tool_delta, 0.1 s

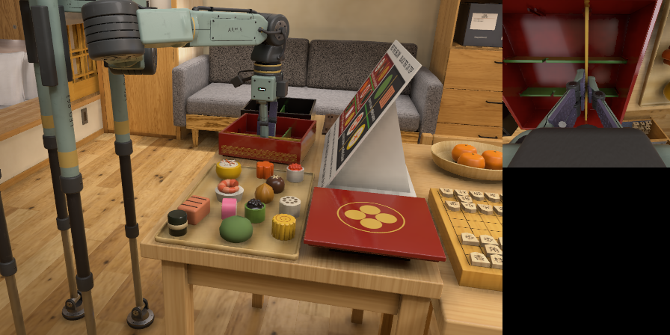R 42 328 1041, 0 100 0, -30 0 -95, 3. Base. Camera 1133, 1 37 93, 100 -2 0

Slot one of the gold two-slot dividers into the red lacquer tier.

R500500505500500500497 B500500500
